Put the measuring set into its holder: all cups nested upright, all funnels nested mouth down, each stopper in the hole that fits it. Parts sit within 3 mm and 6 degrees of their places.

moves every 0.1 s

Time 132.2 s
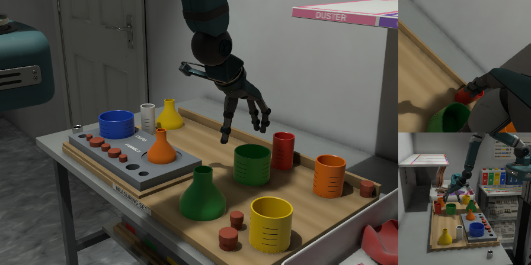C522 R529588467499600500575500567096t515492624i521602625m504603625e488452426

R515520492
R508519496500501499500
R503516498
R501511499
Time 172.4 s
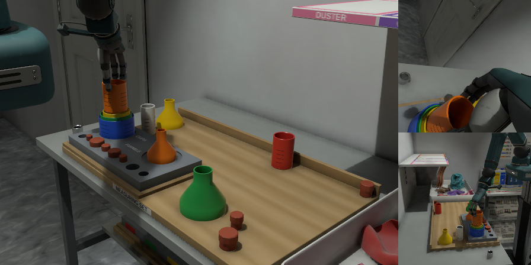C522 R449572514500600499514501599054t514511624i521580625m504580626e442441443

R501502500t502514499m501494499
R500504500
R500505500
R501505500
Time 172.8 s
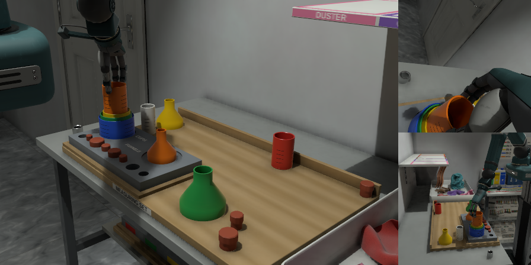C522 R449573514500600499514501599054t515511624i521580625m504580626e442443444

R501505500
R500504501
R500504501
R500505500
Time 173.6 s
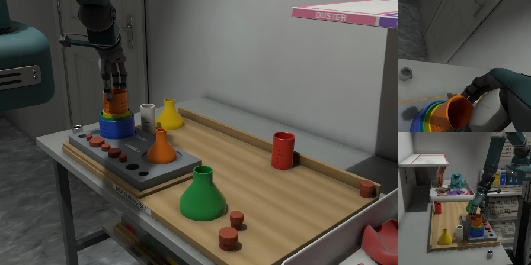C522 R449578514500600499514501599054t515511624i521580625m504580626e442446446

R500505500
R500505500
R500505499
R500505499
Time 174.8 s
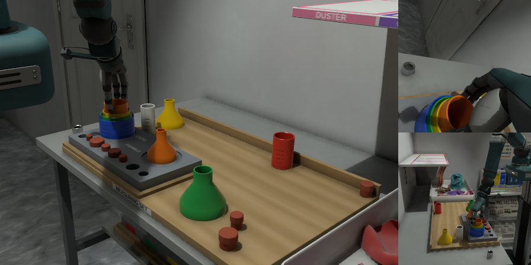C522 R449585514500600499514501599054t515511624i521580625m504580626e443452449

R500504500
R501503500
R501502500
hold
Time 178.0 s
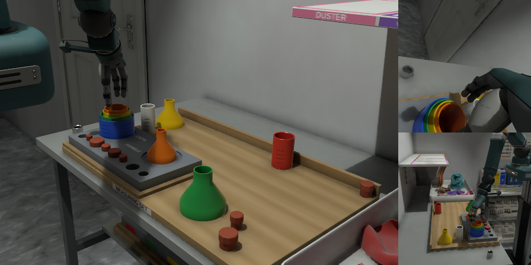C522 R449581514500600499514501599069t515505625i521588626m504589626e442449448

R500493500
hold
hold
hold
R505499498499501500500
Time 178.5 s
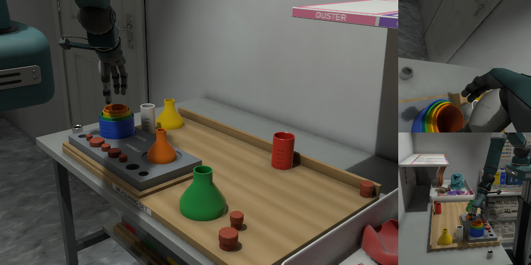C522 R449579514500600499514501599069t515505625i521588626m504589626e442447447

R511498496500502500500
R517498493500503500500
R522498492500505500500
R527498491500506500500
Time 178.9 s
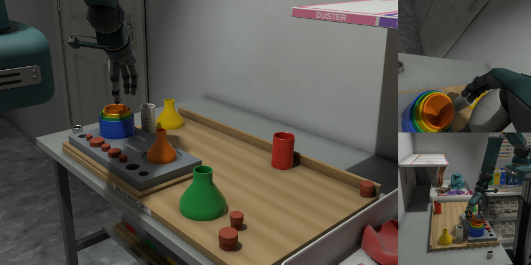C522 R455579512499600499519501598069t515505625i521588626m504589626e446446446

R532499490500507500500
R536500489500507500500
R537501488500508500500
R536501487500508500500
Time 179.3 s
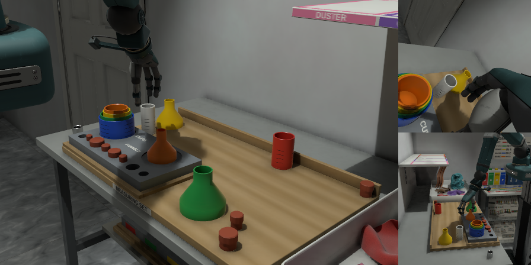C522 R471579507499600499532501595069t515505625i521588626m504589626e453446443

R535501487500507500500
R536501488500507499500
R536501489500507499500
R536501486500508500500
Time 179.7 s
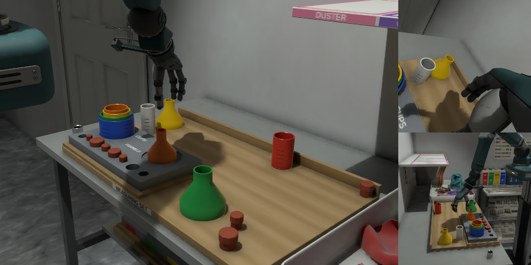C522 R486579502499600499542501591069t515505625i521588626m504589626e461446441

R535502484500508500500
R534503484500507499500
R534503485500507499500
R535503487500507500500
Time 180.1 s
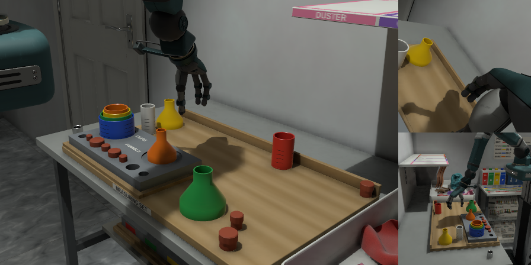C522 R501580496499600500552501586069t515505625i521588626m504589626e468447438

R535503488500507500500
R535503489500507500500
R536503490500507500500
R536504489500507500500
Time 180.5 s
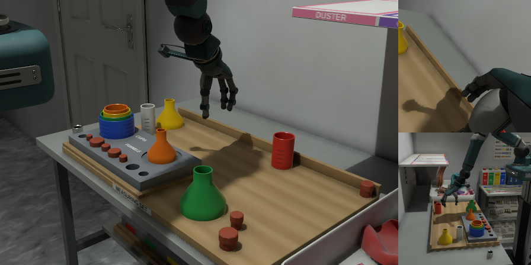C522 R516582492499600500561501580069t515505625i521588626m504589626e476450435

R536504488500506499500
R535504488500506499500
R536503489500506500500
R536503490500506500500
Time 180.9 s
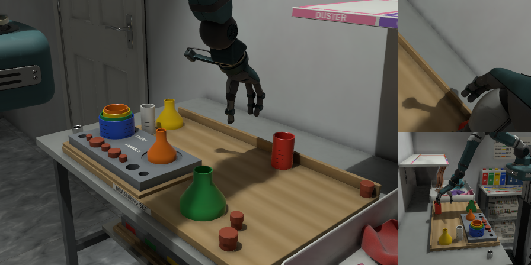C522 R531584488499600499568501574069t515505625i521588626m504589626e483454432

R536505489500506500500
R535506489500506500500
R533507489500506500500
R531507490501505499500
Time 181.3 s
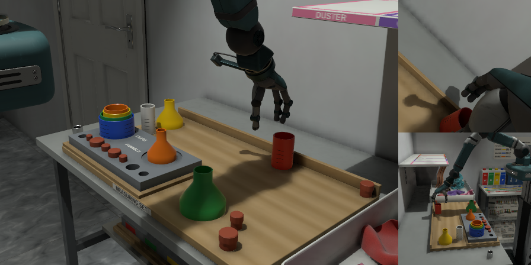C522 R546586484499600499574501567069t515505625i521588626m504589626e490460429

R527508490501504499500
R519512492500503500500
R511516495
R504516497
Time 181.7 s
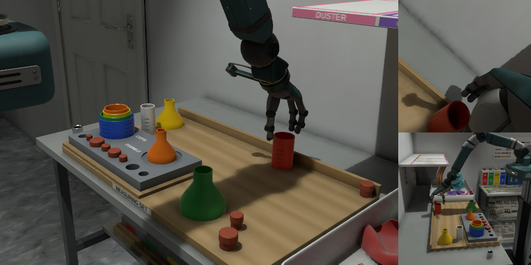C522 R553592481499600499577501564069t515505625i521588626m504589626e494466428

R501512499
R500506499
R500502499
hold
hold
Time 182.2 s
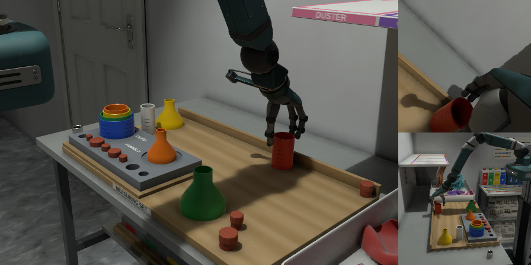C522 R553595481499600500576501564069t515505625i521588626m504589626e495469428

R501500500t500504500i500496500m500495500
R501499500
R501499500500500500500t500504500i500496500m500495500
Rt500504500i500495500m500495500
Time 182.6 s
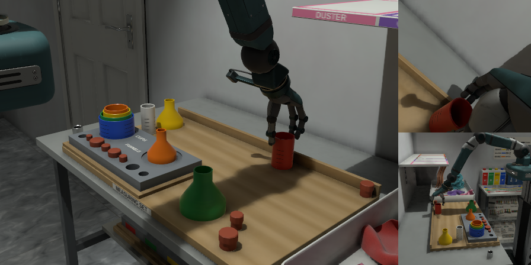C522 R553594481499600500577501564061t515509625i521584626m504584626e495469428

Rt500504500m500495500
Rt500504500i500495500m500495500
Rt500504500i500495500m500494500
Rt500504500i500495500m500494500
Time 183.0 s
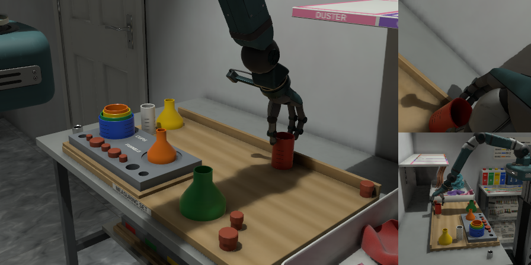C522 R553594481499600499577501564051t515513625i521579626m504578626e495469428

Rt500504500i500495500m500494500
Rt500499500i500495500m500499500
Ri500494500m500500499
Rt500505500i500498500m500497499
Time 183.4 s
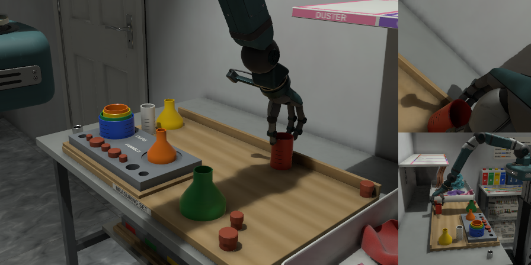C522 R553594481499600500577501564047t515512625i521573626m504575625e495469428

R500499500t501512499i500496499m500495499
R500495500t501517498i500494499m500494499
R499489500t501515498m500495499
R494484501500499500500t501515497i499491498m500493498
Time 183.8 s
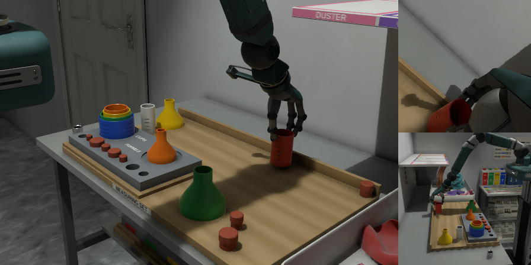C522 R553591481499600500576501564044t515515625i521574626m504574626e494467428

R488481502500498500500t501515498
R478482503500497500500
R470483505500496500500
R467483507500495500500
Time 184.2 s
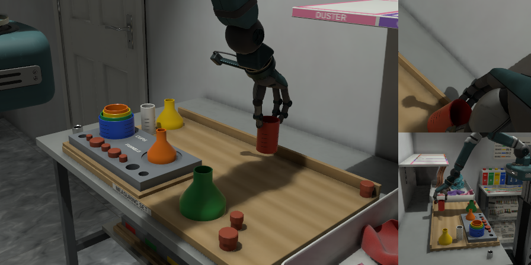C522 R543584482500600500573500568044t515515625i521573625m504574625e489458428

R466483509500495500500
R467483509500495500500
R467483508499494501500
R467482508499494501500
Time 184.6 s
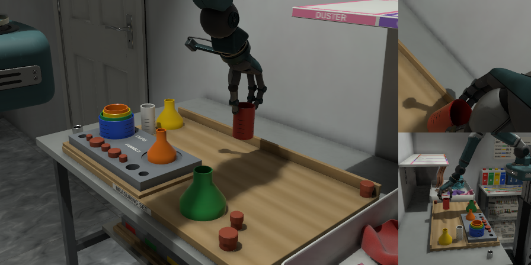C522 R528576486500600499567501574044t515515625i521573625m504574625e482449429

R466482508500494500500
R465483509500494500500
R465484510500494501500
R465486511500494501500
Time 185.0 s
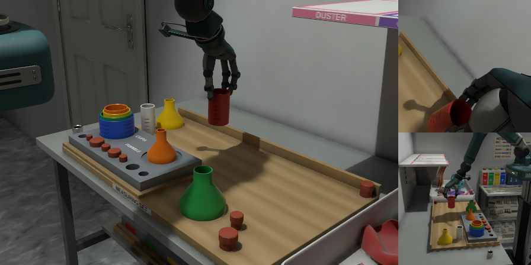C522 R514569489500600500560500580044t515515625i521573625m504574625e473440429

R466489512500493500500t500515498
R465492513500493500500
R463495513500493501500
R463496515500492501500
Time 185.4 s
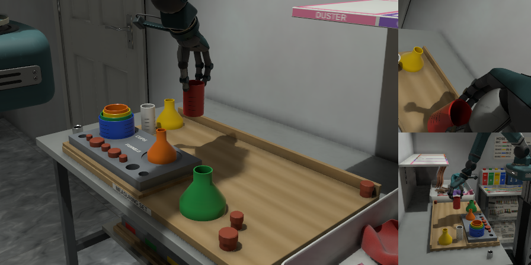C522 R498566494500600500551500586044t515515624i521573625m504574625e465436430

R464498516500492500500
R464499516500492500500
R463499515500492501500
R463497514500492501500
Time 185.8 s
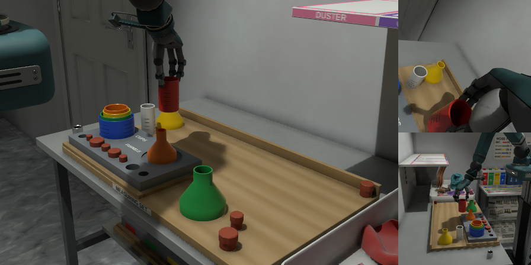C522 R485565500500600499541501591044t515515624i521573625m504574625e458435433

R463496513500492500500
R463496513500492500500
R463497514500492500500
R463498515500492501500
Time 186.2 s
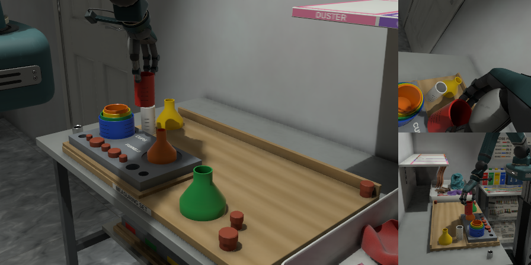C522 R468564506500600499528501596044t515515624i521573625m504574625e451434435

R462498516500492501500
R465499516500493500500
R469500514500493500500
R474503512500494500500
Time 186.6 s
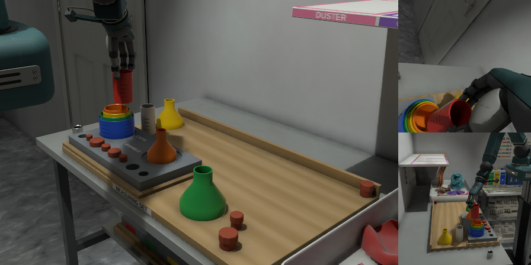C522 R455564511500600499519501598044t515515624i521573625m504574625e444435437

R479505510500496500500
R487508506
R494509502501499500500
R498506500
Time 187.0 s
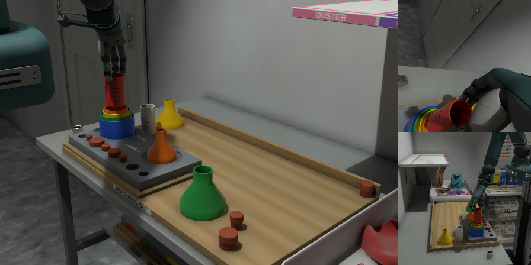C522 R449567514500600499514501599044t515515624i521573625m504574625e442438440

hold
hold
hold
R500500501t499515498i500492499
R499501501
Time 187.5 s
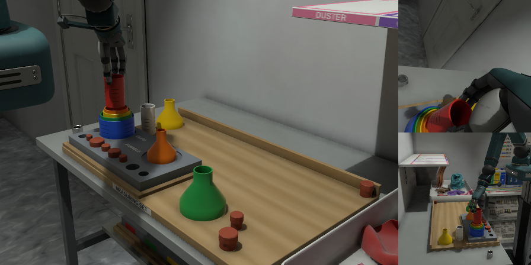C522 R449568514500600499514501599044t514515624i521573625m504574625e442439441

R499502501
R500503500499499499500
R501504500499498499500
R501505500
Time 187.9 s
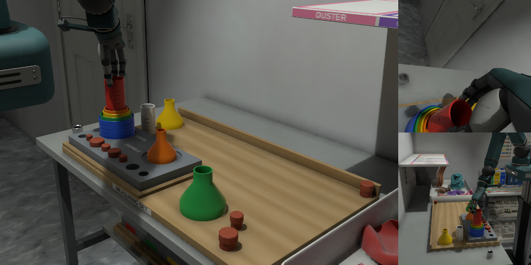C522 R449569515501600499513501599044t514515624i521573626m504574625e442440442

R500506500500499499500
R500506499
R500505499
R500505499
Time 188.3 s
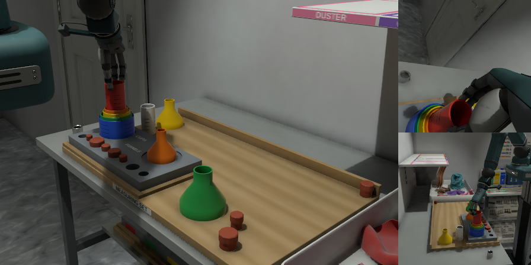C522 R449572514501600499512501599044t514515624i521573626m504574625e442442443

R500505499t502515498
R500505499
R500505500
R499505500
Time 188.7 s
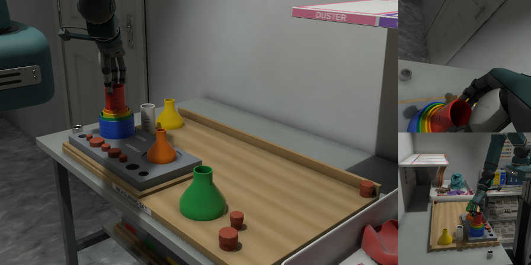C522 R449574514501600499512501599044t515515624i521573626m504574625e442443444

R499505500
R500505500
R500505500
R500506500
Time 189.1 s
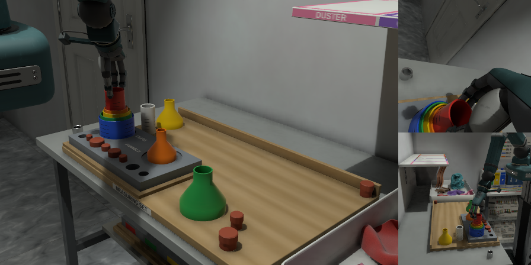C522 R449577514501600499512501599044t515515624i521573626m504574625e442445445

R500506500
R501505500
R500505499
R500505499
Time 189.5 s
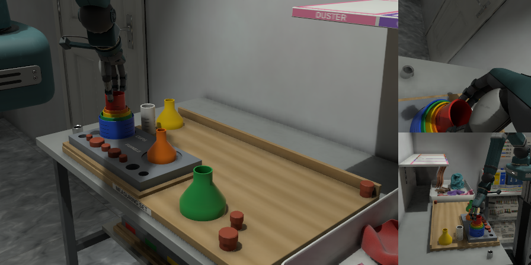C522 R449579514501600499512501599044t515515624i521573626m504574625e442447447

R500505499
R500505500
R500505500
R500505500
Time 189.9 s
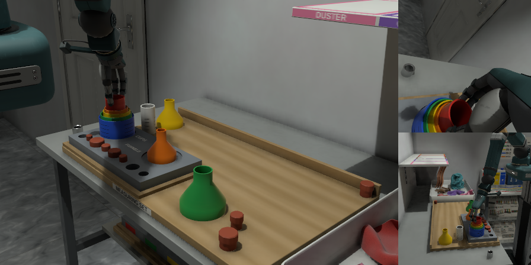C522 R449582514501600499512501599044t515515624i521573626m504574625e442449448

R500505500
R500505500
R500504501
R500503500
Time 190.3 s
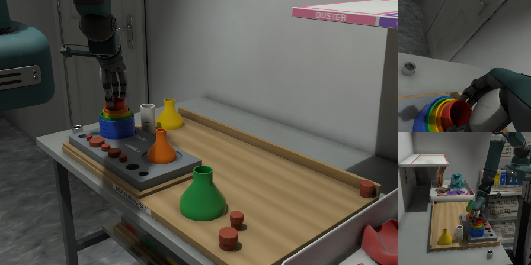C522 R449584514501600499512501599044t515515624i521573626m504574625e442451449

R500503499
R500502500
R501501500
hold
hold
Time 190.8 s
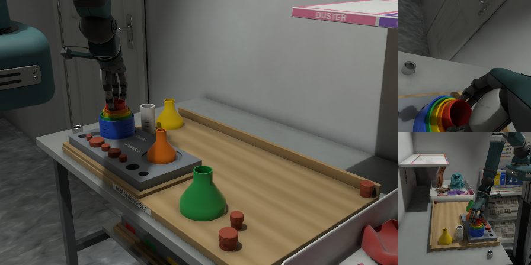C522 R449585514501600499512501599044t515515624i521573626m504574625e443451449

R500501500
R500501500499500500500
R500500500500500500500
hold
